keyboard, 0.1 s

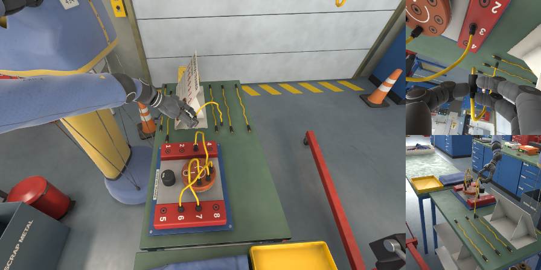R -45 565 590, 66 72 21, -40 10 91, 8, tips 0 -17 159, 15 14 161, -15 13 160. Base. Camera 808, -1 75 66, 100 1 0

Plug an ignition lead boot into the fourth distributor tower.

> a7 f2 s15 i3 e4 l2 x8
